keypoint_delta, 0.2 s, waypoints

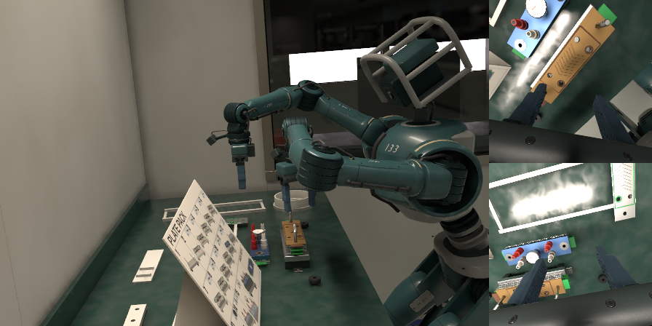R -38 399 1554, 0 100 0, 0 0 100, 70. L 117 432 1388, 0 100 0, 90 0 43, 66. Base. Camera 1365, -2 21 98, 100 8 0

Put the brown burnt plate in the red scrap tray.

R500500500 L493501506504500487495500513 B500500500
